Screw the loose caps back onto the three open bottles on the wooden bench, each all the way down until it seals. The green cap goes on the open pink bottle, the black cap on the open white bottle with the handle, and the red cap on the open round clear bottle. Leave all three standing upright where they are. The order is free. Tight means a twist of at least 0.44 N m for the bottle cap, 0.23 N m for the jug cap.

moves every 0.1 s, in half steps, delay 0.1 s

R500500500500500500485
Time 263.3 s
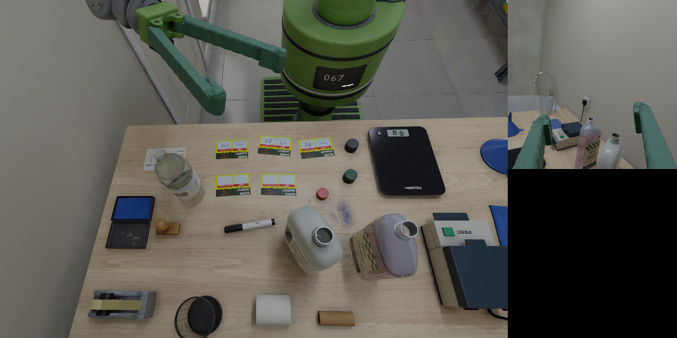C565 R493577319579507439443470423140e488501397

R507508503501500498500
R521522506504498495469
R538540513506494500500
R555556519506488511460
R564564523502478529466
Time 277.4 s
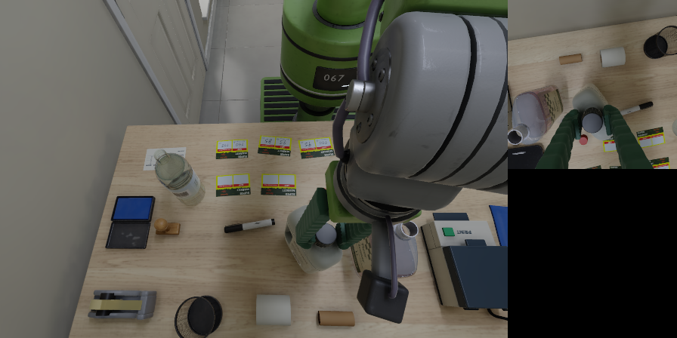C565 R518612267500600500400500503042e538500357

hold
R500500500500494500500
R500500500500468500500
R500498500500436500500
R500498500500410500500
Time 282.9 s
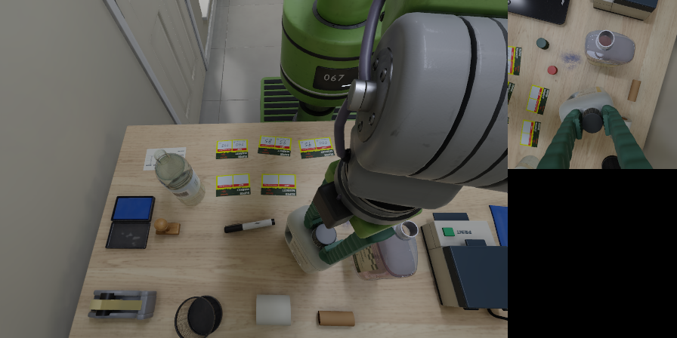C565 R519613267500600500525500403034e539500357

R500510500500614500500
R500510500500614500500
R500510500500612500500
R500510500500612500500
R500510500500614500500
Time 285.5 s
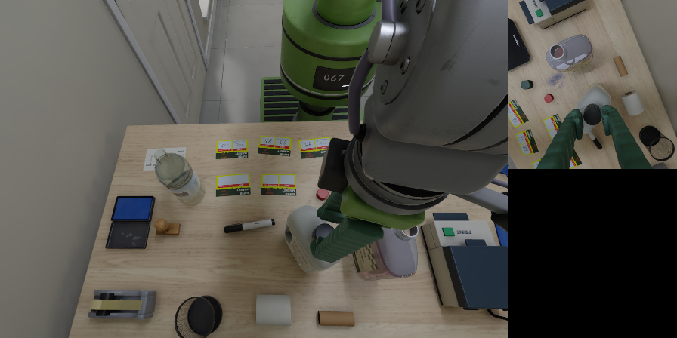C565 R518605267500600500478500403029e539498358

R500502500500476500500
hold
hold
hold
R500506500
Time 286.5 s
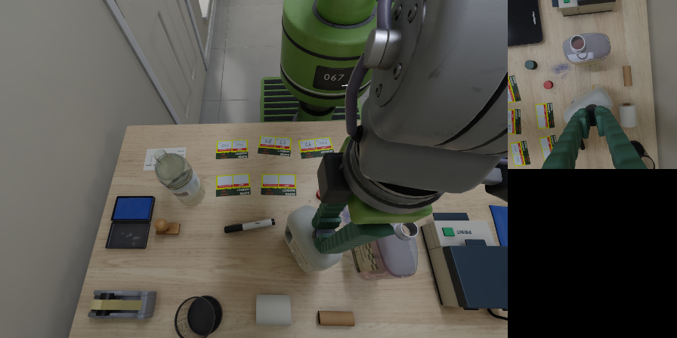C565 R518606267500600499500499400010e539498358

R501542503
hold
hold
R501542503503540499500
R501542503503582499500
R501542503503596499500
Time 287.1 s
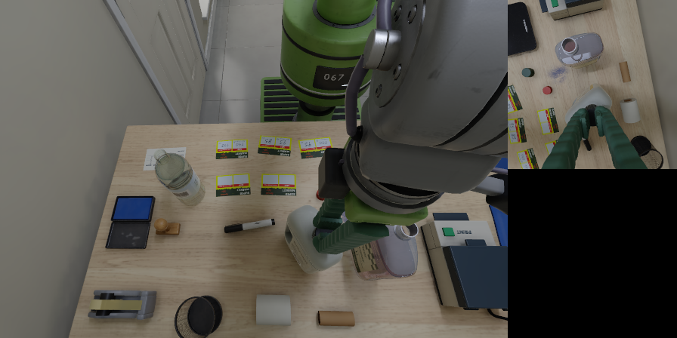C565 R519606267500600499479499402010e539498358

R501542503501598498500
R501542503501598498500
R501542503503598499500
R499542502503598499500
R501542503503592499500
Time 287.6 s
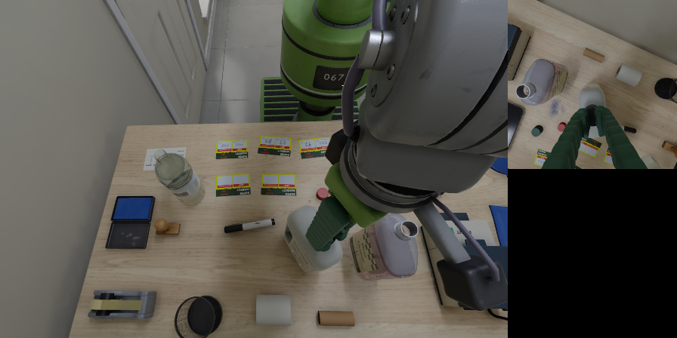C565 R519606267500600499410500457010e539498358

R501542503503558499500
R501542503503522499500
hold
hold
R499542502503518499500
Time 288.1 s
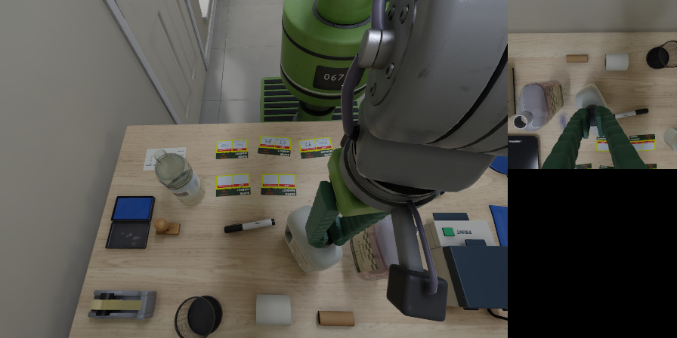C565 R519606267500600499401500490010e539498358

R499542502503532499500
R501542503503524499500
hold
hold
R501530503
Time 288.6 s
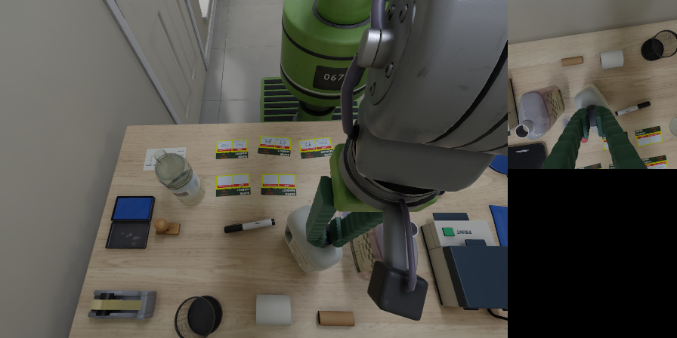C565 R518606267500600499400500503010e539498358

R500518500
R500504500
R501488503502502501500
R508478512500494500500
R517472524500480500511
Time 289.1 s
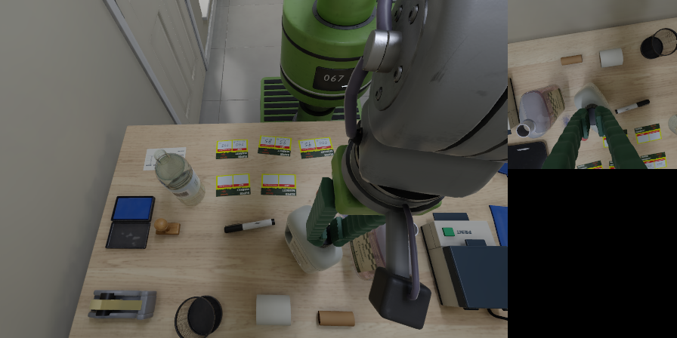C565 R519605267500600500400500503010e539498358

R525474535500460500500
R531478542500442500521
R537484553500422500500
R541488561502404501532
R543498562503394499500
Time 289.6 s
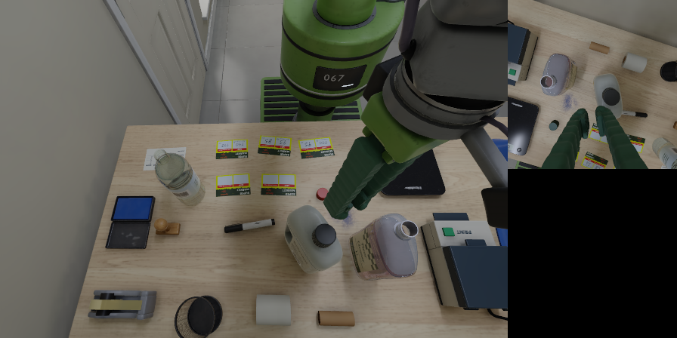C565 R527599279500600499413499451016e543489369

R543508562503390499533
R541518559503390499500
R541526559503390499526
R538536556503390499500
R537542553501390498500
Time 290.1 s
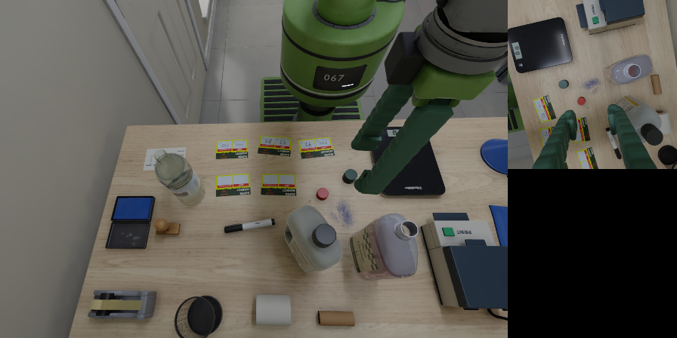C565 R539603296500600500500500400059e549481383

R534546550501388498500
R531552546502388501500
R530558539502390501500
R527560536501392498500
R523564535501392498500
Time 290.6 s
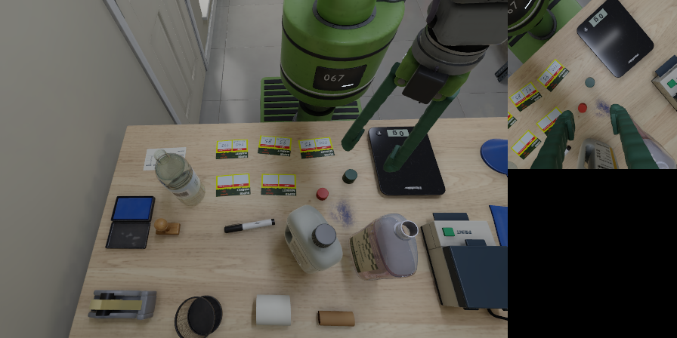C565 R548618309500600500587500451063e552479388

R521568530500390500500
R518570524500392500500
R515572521500394500500
R511572517500398500500
R509572514500404500500
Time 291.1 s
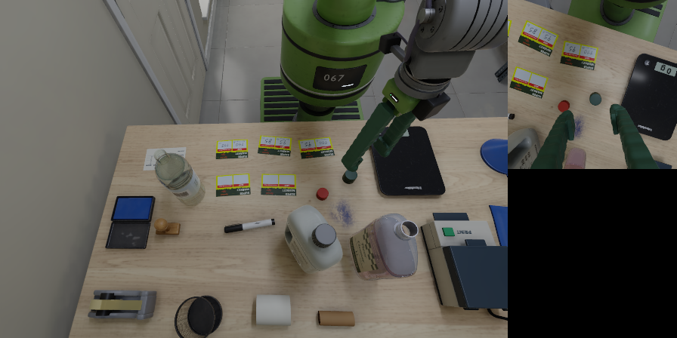C565 R553637316500600500587500550063e553482382

R507566509500420500500
R504558506500438500500
R503548503500460500500
R501540503498478499500
R501530503498490499500
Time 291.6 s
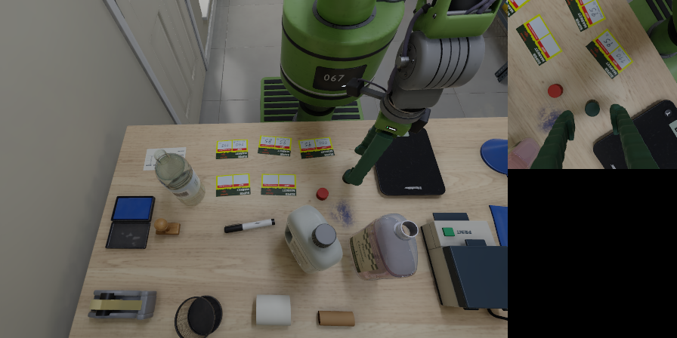C565 R554653318500600501543499590063e554488370

R499520502
R500510500
hold
hold
R500514500
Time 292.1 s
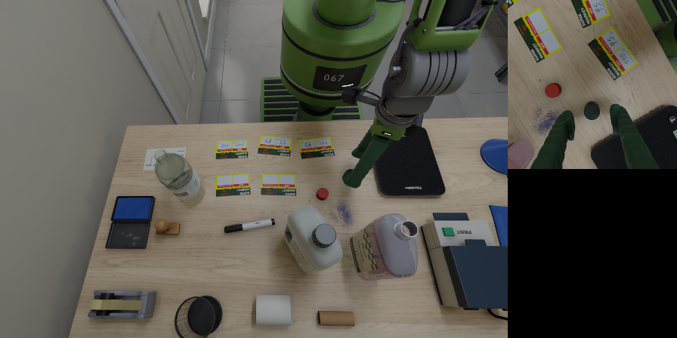C565 R554657318500600500541500591063e554491366

R499530497500500500491
R498546499
R498552499500500500485
R499546502
R500534500
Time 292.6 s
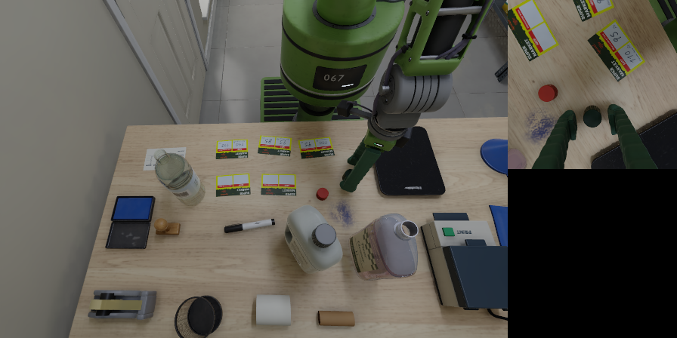C565 R554667318500600501541499591052e554496359

R500518500
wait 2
R500500500500500500460
R500500500500500500460
R500500500500500500460
hold
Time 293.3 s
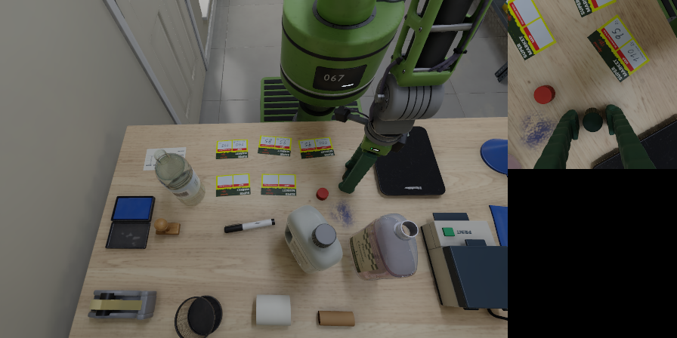C565 R554671318500600500541500591048e554499355

hold
R500500500500500500460
R502500501500500500464
hold
R500500500
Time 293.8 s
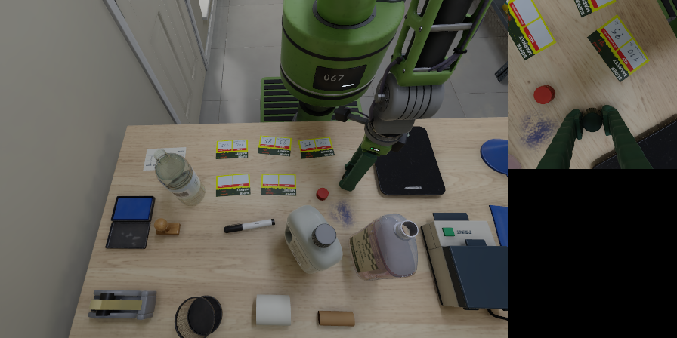C565 R554671318500600500541500591033e554499355

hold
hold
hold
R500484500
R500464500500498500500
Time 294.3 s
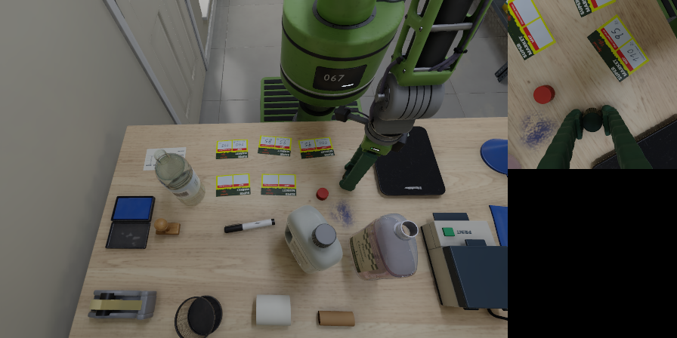C565 R554671318500600500541500591033e554499355

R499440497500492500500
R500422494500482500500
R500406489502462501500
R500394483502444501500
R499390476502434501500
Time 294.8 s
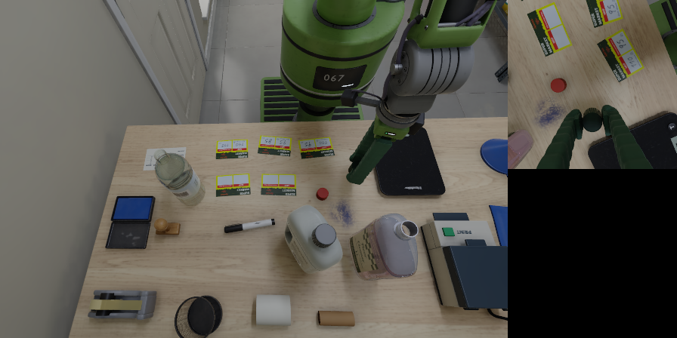C565 R554653317500600499526501597034e554489369

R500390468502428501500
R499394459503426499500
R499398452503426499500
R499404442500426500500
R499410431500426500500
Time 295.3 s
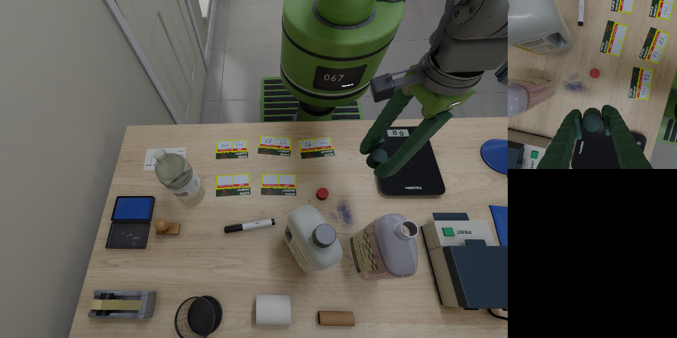C565 R554623307500600500460500591034e554481384

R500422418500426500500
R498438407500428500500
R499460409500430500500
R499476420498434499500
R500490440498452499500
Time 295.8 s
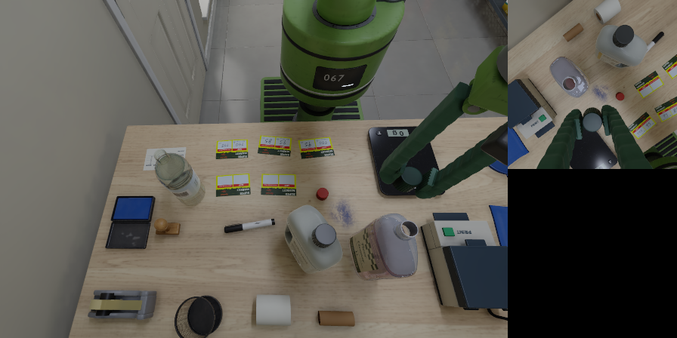C565 R553603286500600501410500544033e554485375

R499498459497470501500
R500500478497486501500
hold
R500500500498500499500
hold
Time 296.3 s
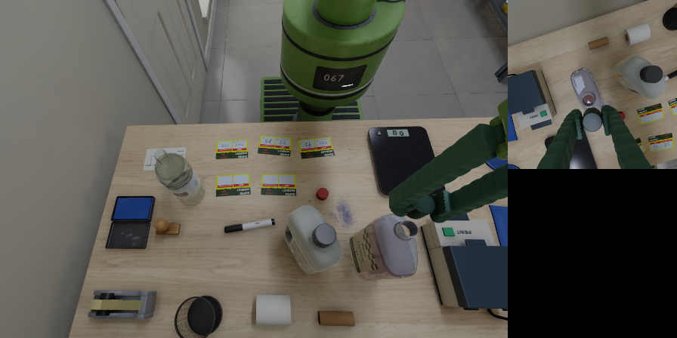C565 R553601276500600500402500520033e554490368

R501502498
R500504494
R499508487
R498510478
R499512474
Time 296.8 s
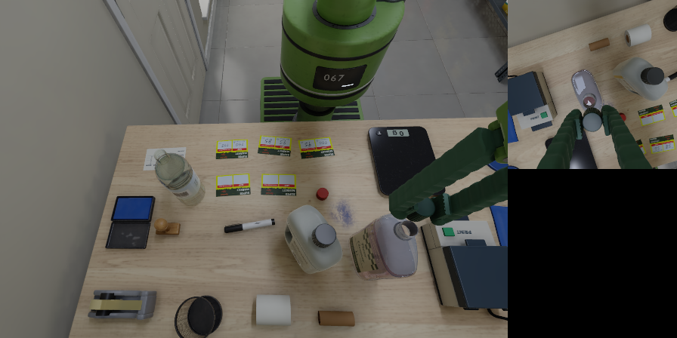C565 R553602274500600500402500520033e554490366

R501514477
R500516483
R499516491
R499514497
R499516502
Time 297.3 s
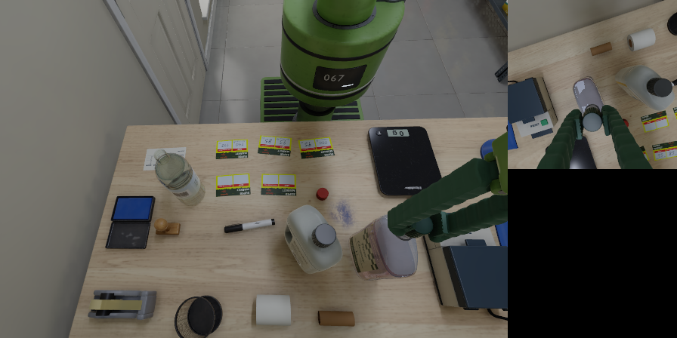C565 R553606269500600500402500520033e554494361

R499518502
R500516500
R501514498
R500514500
R500512500
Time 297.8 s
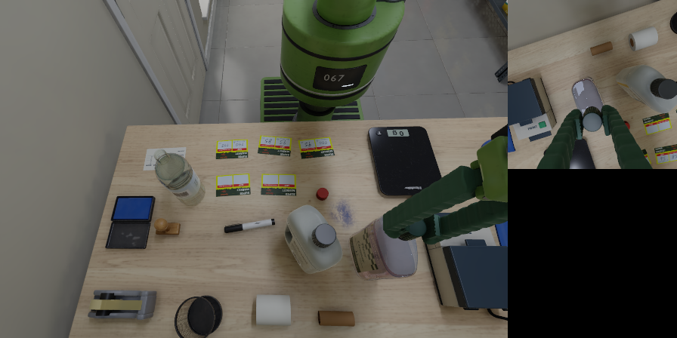C565 R553611269500600500402500520033e554495360

R500512500
hold
hold
R500512500502532501500
R500512500502568501500
R500514500500590500500
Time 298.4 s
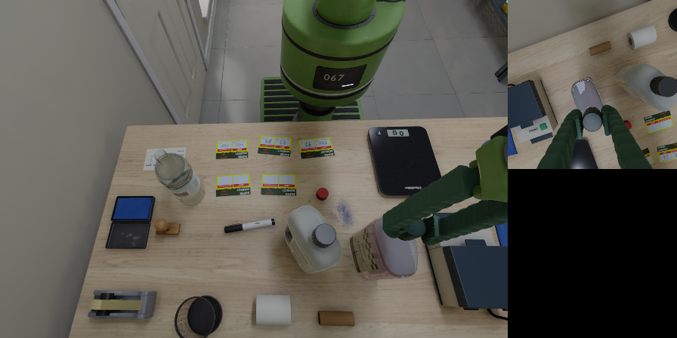C565 R553611269500600500404500529033e553495360

R500514500500604500500
R500514500502610501500
R500514500503610499500
R500514500501610498500
R500514500500610500500
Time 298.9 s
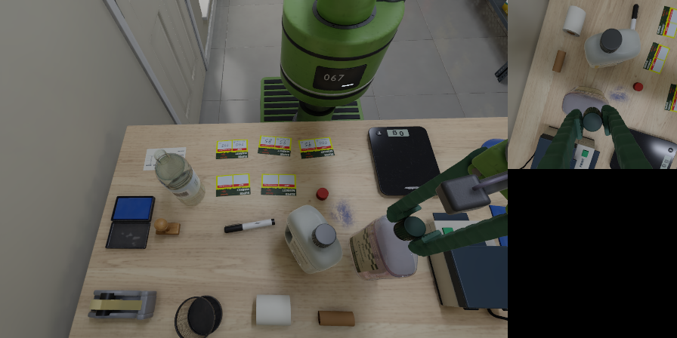C565 R553611269500600500469500595033e554495360

R500512500502610501500
R500512500501612498500
R500512500501612498500
R500512500502610501500
R500512500502610501500
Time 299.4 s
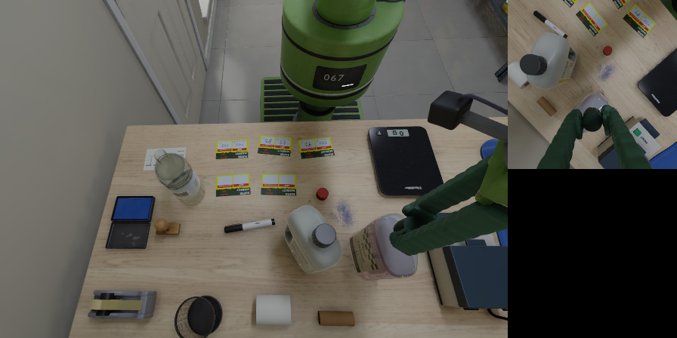C565 R553611269500600499567500575033e554495360

R500512500501610498500
R500512500501610498500
R500512500501610498500
R500512500501612498500
R500512500501612498500
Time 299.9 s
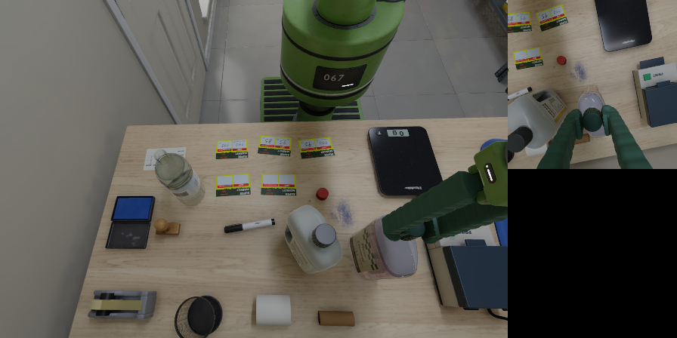C565 R553611269500600500598500480033e554495360

R500512500501610498500
R500512500501610498500
R500512500498610499500
R500512500498610499500
R500512500500612500500
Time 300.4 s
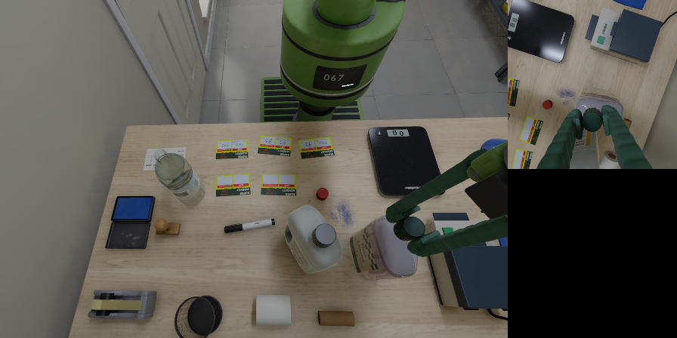C565 R553611269500600500532500405033e554496360

R500512500500612500500
R500512500498610499500
R500512500498610499500
R500512500500610500500
R500512500500606500500
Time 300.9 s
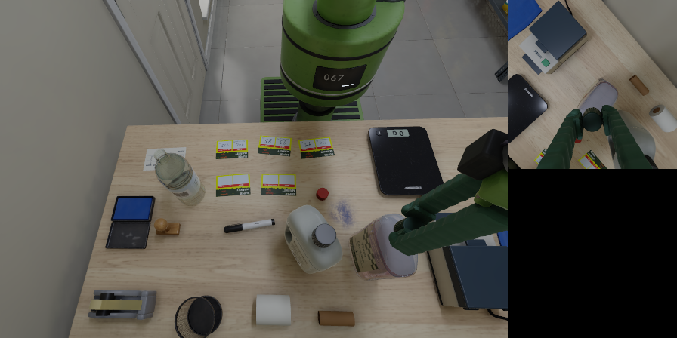C565 R553611269500600500434500425033e553495360

R500508500500584500500
R500506500500556500514
R500504500502528501500
hold
R500504500500502500500
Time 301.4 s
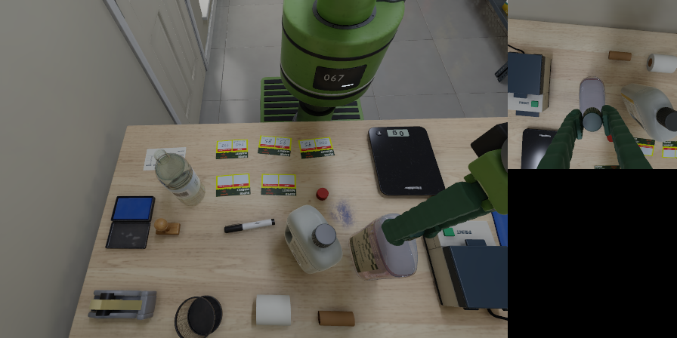C565 R553612269500600500402500481034e553496360

hold
hold
R500500500500494500500
R501500498500466500500
R500498500500436500500
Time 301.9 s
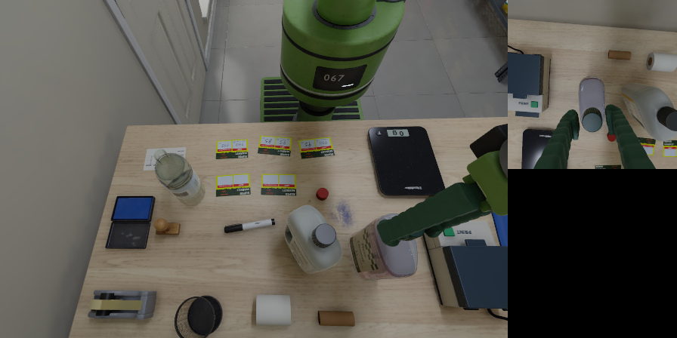C565 R553612269500600500402500480047e553496360

R500500500500412500500
R500500500500396500500
R500500500500390500500
R500500500500388500500
R500500500500388500500
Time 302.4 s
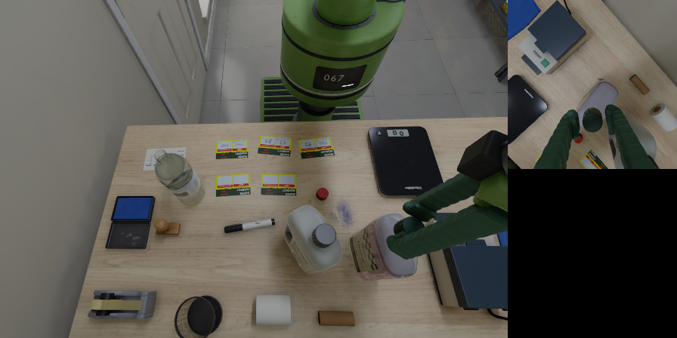C565 R553612269500600500450500413047e554495360

R500500500500388500500
R500500500500388500500
R500500500500390500500
R500502500500390500500
R500502500500388500500
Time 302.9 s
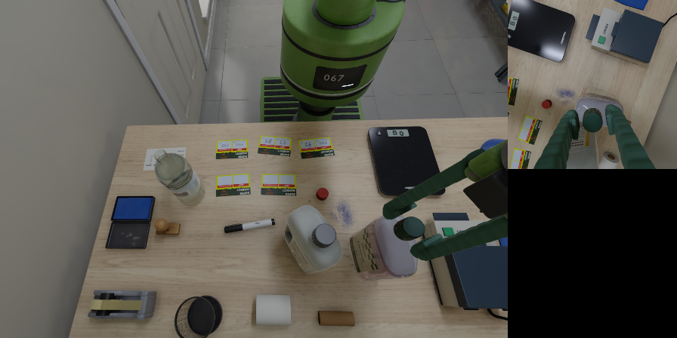C565 R553612269500600500552500415047e554495360

R500500500500388500500
R500500500502390501500
R500500500502390501500
R500500500500388500500
R500500500500388500500
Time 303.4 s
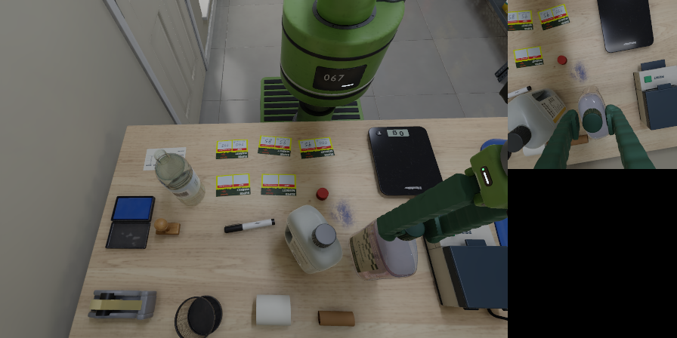C565 R553612269500600500600500504047e554496359

R500500500500388500500
R501500498500390500500
R500500500500390500500
R499500502500388500500
R500500500500388500500
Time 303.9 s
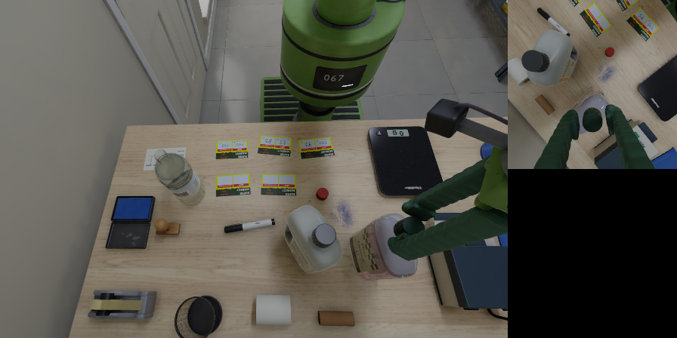C565 R553612269500600500545500590047e553496359

R501500498500390500500
R500500500498394499496
R500500500498416499500
R500498500500446500460
R500500500500474500460
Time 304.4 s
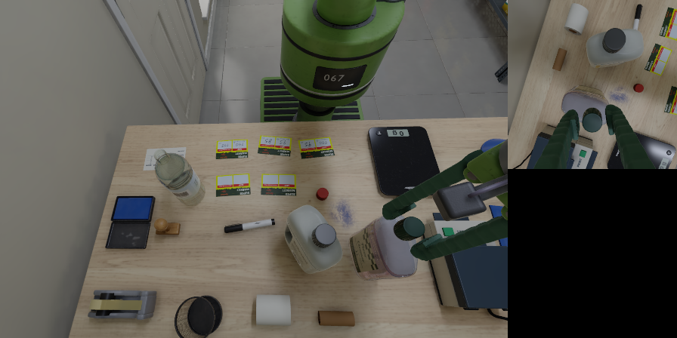C565 R553612269500600500447500584046e553496360

R500502500500492500460
R500500500500498500463
hold
hold
hold
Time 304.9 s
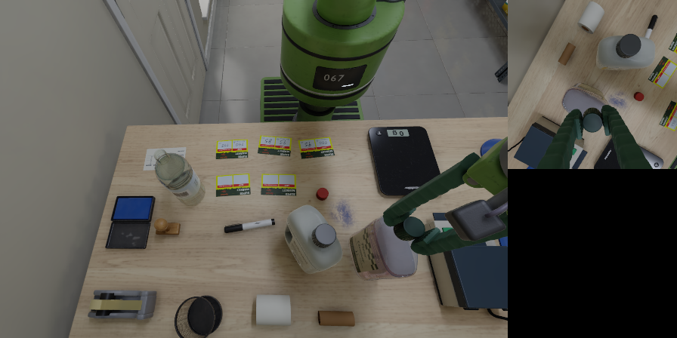C565 R553612269500600500440500580033e553496359

hold
hold
hold
R500506500
R500510500500506500500
R500512500500534500500
